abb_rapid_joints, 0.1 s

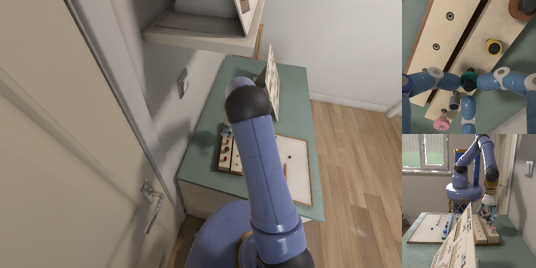R joints -37 48 -25 87 24 50 -92, 556 182 89, 0 0 -100, -9 100 0, 22, tips 0 -19 133, 17 9 132, -17 9 132. Torso joints 586. Base. Camera 11 172 781, 57 17 -80, 28 -96 0
MoveAbsJ [-36.6,48.5,-24.8,87.1,24.3,49.7,-92.1], vmax, fine, tool0;
g_MoveTo 22.4;
Set_thumb [0.0,-19.5,132.5];
Set_index [16.7,8.9,132.2];
Set_middle [-17.0,9.0,132.1];
Set_torso [585.8];
Set_base [0.0,0.0,0.0];

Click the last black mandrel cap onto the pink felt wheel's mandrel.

MoveAbsJ [-36.3,46.3,-25.3,87.8,23.5,51.1,-91.9], vmax, fine, tool0;
Set_index [16.5,8.9,132.1];
Set_middle [-16.7,8.7,132.1];
